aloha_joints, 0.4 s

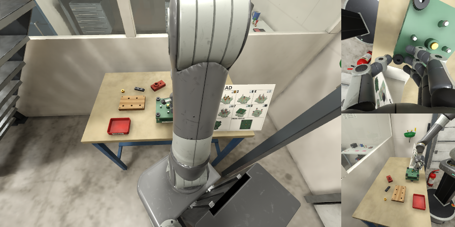R joints 28 8 -7 136 -10 42 -29, 352 -204 127, 0 0 -100, 95 -31 0, 31, tips 0 -28 176, 30 26 178, 0 27 178, -30 26 178. Torso joints 816. Base. Head -36 55. Camera -2 114 794, 46 -34 -82, -59 -81 0
[0.496, 0.146, -0.117, 2.370, -0.166, 0.731, -0.500, 0.21, 0.000, -0.028, 0.176, 0.030, 0.026, 0.178, 0.000, 0.027, 0.178, -0.030, 0.026, 0.178, 0.816, 0.000, 0.000, 0.000, -0.629, 0.960]

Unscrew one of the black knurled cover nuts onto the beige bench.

[0.462, 0.147, -0.153, 2.371, -0.156, 0.729, 0.305, 0.21, 0.000, -0.028, 0.175, 0.030, 0.026, 0.178, 0.000, 0.027, 0.178, -0.030, 0.025, 0.178, 0.816, 0.000, 0.000, 0.000, -0.629, 0.960]
